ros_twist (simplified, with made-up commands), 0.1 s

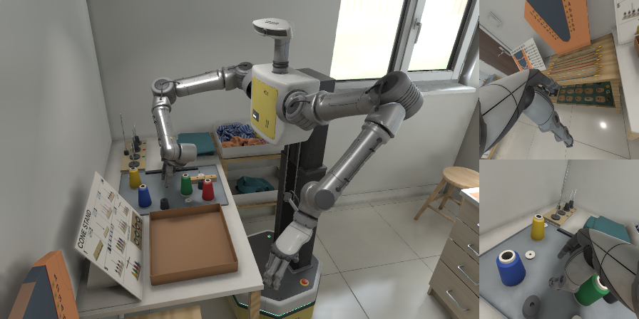R 537 -138 99, 34 -2 -94, -4 -100 0, 30, tips 13 19 134, 16 83 136, 7 47 80, -11 43 71. L 378 619 213, 0 0 -100, -92 -40 0, 104, tips 9 10 133, 25 -112 135, 6 -113 135, -11 -113 131. Base. Camera 784 1188 948, -37 -79 -49, -91 42 2

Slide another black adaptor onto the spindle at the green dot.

right_twist: {linear: {x: 0.000, y: 0.198, z: 0.007}, angular: {x: 0.00, y: 0.00, z: 0.00}}
right_gripper: {position: 0.031}
right_thumb: {thumb_x: 0.000, thumb_y: 0.000, thumb_z: 0.000}
right_index: {index_x: 0.000, index_y: 0.000, index_z: 0.000}
right_middle: {middle_x: 0.000, middle_y: 0.000, middle_z: 0.000}
right_ring: {ring_x: 0.000, ring_y: 0.000, ring_z: 0.000}
left_twist: {linear: {x: 0.000, y: 0.000, z: 0.000}, angular: {x: 0.00, y: 0.00, z: 0.00}}
left_gripper: {position: 0.104}
left_thumb: {thumb_x: 0.000, thumb_y: 0.000, thumb_z: 0.000}
left_index: {index_x: 0.000, index_y: 0.000, index_z: 0.000}
left_middle: {middle_x: 0.000, middle_y: 0.000, middle_z: 0.000}
left_ring: {ring_x: 0.000, ring_y: 0.000, ring_z: 0.000}
cmd_vel: {linear: {x: 0.000, y: 0.000}, angular: {z: 0.00}}
